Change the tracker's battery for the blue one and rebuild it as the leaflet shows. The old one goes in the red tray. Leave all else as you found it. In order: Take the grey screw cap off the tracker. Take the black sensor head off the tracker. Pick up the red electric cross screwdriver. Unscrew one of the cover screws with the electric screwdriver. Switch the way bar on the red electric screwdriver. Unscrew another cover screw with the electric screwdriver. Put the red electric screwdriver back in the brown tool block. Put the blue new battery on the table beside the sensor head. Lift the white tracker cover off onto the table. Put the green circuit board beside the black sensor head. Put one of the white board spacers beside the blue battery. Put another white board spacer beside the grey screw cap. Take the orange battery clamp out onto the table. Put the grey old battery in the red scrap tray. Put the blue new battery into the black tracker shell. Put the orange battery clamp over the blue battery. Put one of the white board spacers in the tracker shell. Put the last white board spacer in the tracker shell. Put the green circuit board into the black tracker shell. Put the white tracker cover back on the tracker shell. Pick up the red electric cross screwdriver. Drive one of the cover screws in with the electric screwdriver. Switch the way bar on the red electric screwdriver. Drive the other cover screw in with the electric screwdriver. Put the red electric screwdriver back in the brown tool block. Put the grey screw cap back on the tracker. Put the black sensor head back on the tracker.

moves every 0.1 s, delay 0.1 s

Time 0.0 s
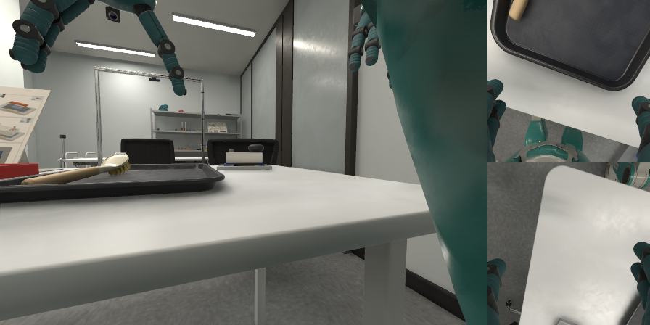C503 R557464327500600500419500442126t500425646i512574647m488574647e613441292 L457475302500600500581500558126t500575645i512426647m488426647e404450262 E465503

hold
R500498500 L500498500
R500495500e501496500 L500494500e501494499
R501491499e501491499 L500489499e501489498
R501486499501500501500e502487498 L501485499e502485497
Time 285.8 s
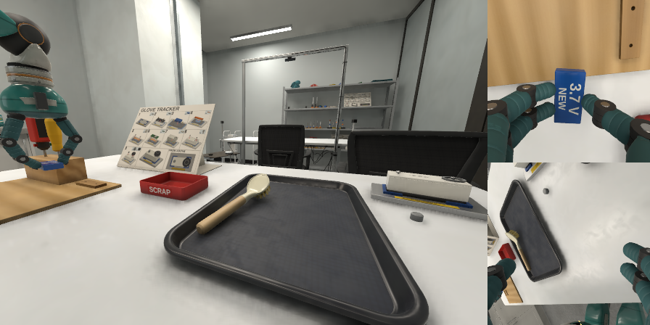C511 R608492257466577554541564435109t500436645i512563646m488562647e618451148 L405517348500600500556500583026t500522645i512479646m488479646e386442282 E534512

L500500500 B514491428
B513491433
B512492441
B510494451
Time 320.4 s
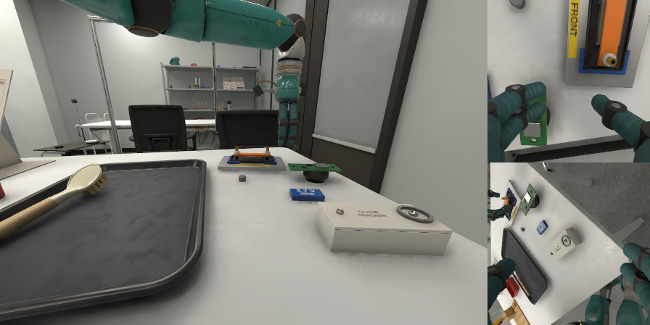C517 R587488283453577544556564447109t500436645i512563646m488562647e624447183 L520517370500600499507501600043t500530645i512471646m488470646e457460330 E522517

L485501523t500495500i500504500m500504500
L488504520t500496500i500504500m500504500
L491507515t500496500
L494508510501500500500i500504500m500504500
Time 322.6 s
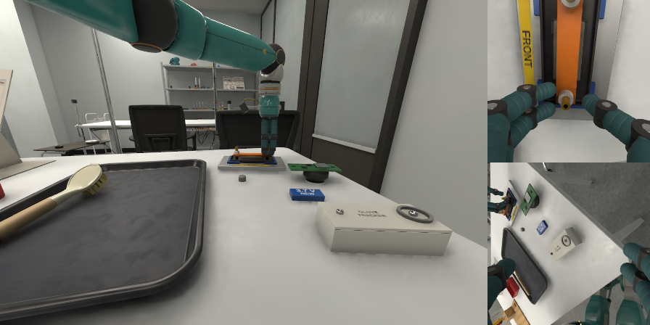C517 R587488283453577544556564447109t500436645i512563646m488562647e624447183 L513527381500600500507500600027t500523645i512479646m488478646e458465330 E522517

Lt500495500
Lt500495500i500504500m500505500
Lt500495500i500504500m500505500
Lt500495500i500504500m500505500
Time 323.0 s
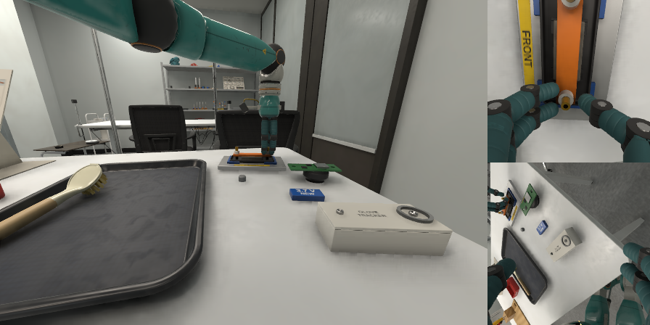C517 R587488283453577544556564447109t500436645i512563646m488562647e624447183 L513527381500600500507500600017t500517645i512483646m488483646e458465330 E522517

Lt500495500i500504500m500505500
Lt500496500i500504500m500505500
Lt500497500i500504500
Lt500497499i500501499m500502499
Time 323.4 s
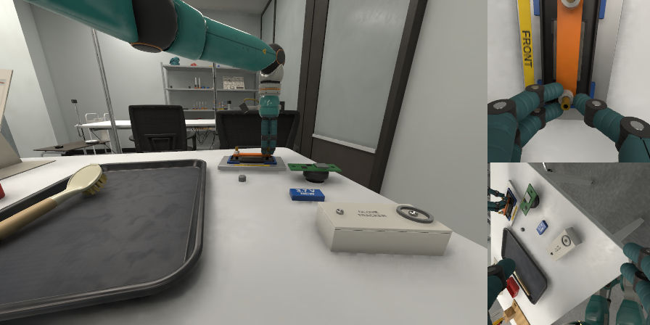C517 R587488283453577544556564447109t500436645i512563646m488562647e624447183 L513527381500600500507500600008t500513646i512487647m488488647e458465330 E522517

hold
Lt500495498i500502499m500503499
Lt500496499
Li500503500
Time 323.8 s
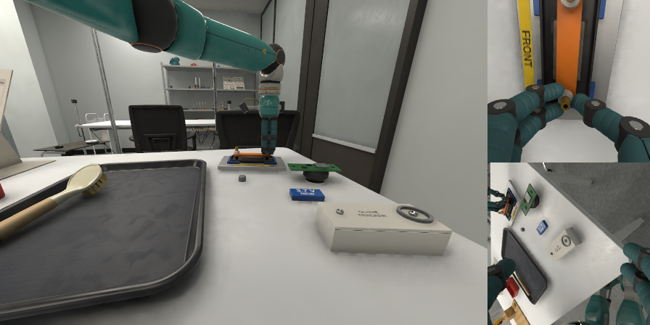C517 R587488283453577544556564447109t500436645i512563646m488562647e624447183 L513527381500600500507500600007t500512645i512487646m488488647e458465330 E522517

hold
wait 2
L500498500
L500496500
L500495500
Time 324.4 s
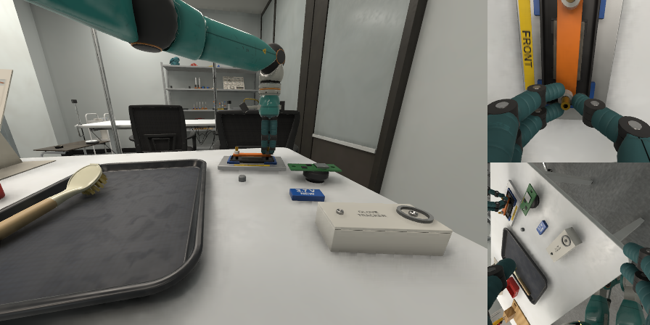C517 R587488283453577544556564447109t500436645i512563646m488562647e624447183 L513526381500600500507500600007t500512646i512488646m488488647e458465330 E522517

L500496500t500496498m500504498
L500495500
L500495500m500504499
L500495500i500503499
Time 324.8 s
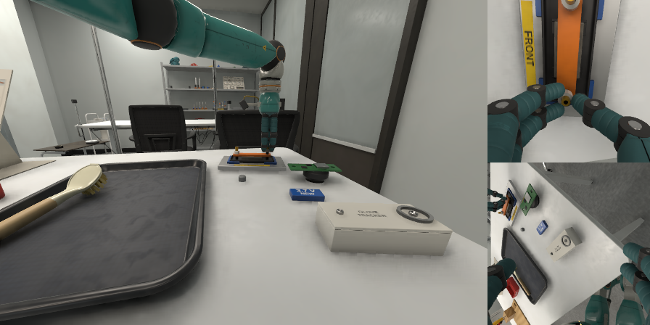C517 R587488283453577544556564447109t500436645i512563646m488562647e624447183 L513524381500600500507500600006t500511645i512488647m488489646e458464330 E522517

L500495499
L500495500
L500496500
L500496500
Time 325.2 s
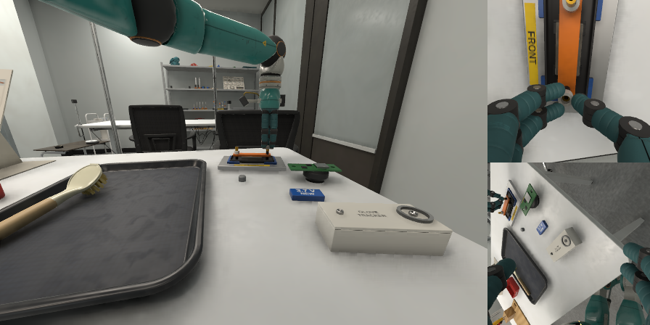C517 R587488283453577544556564447109t500436645i512563646m488562647e624447183 L513522381500600500507500600006t500511645i512488646m488489647e458463330 E522517

L500496500
L500496500
L500496500
L500497500
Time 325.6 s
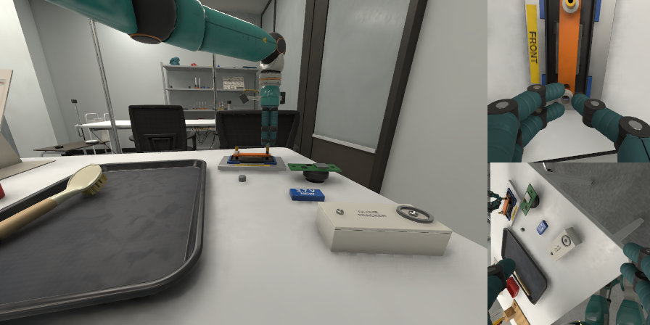C517 R587488283453577544556564447109t500436645i512563646m488562647e624447183 L513521381500600500507500600006t500511645i512488646m488489647e458462330 E522517

hold
hold
L500499496
L500498490
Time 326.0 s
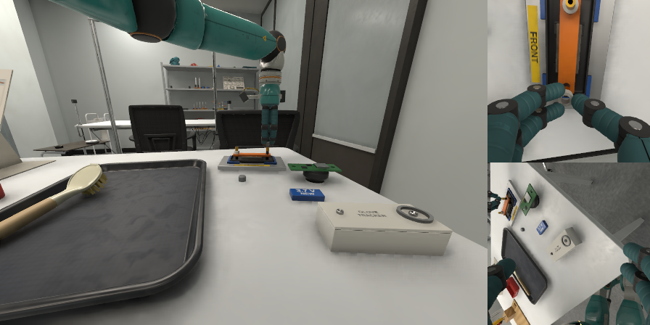C517 R587488283453577544555564447109t500436645i512563646m488562647e624447183 L513520381500600500507500600006t500511645i512488646m488489647e457462330 E522517

L500497484500499500500
L499497478
L499500474
L498504471
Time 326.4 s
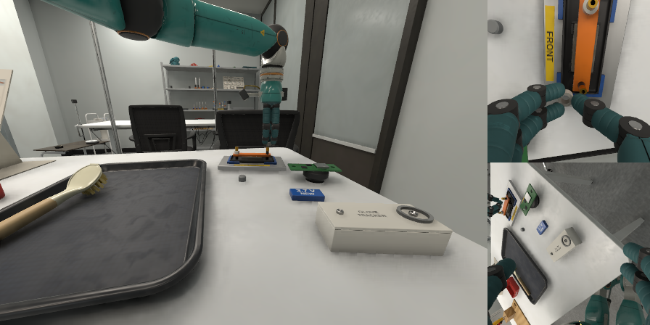C517 R587488283453577544555564447109t500436645i512563646m488562647e624447183 L513519373500600501506499600006t500511645i512488646m488489647e449460332 E522517

L498506469e482497501
L498506469
L498505468
L497506468
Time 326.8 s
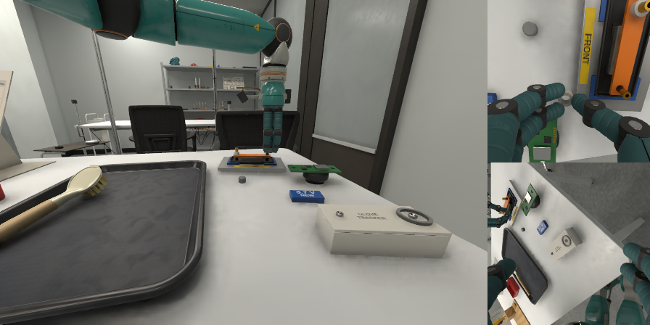C517 R587489283453577544555564447109t500436645i512563646m488562647e624447183 L512522360500600501506499600006t500511645i512488646m488489647e441461332 E522517

L499505469
L499507471
L499510471
L499512473
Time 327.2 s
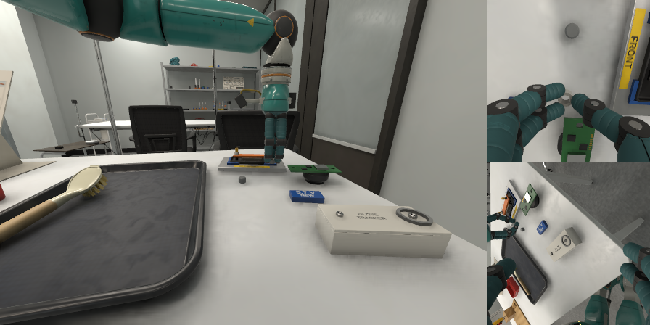C517 R587489283453577544555564447109t500436645i512563646m488562647e624447183 L511525346500600501506499600006t500511645i512488646m488489647e437462332 E522517

L499515476
L499516480
L499517486499500500500
L500515492
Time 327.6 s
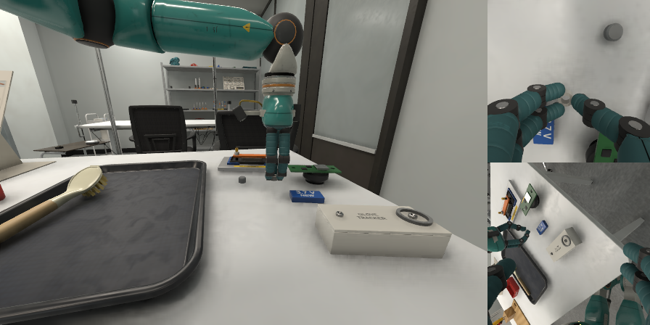C517 R587489283453577544556564447109t500436645i512563646m488562647e624447183 L510531336500600500506500600006t500511645i512488646m488489647e436465332 E522517

L500511497
L499506499
L499503499
hold
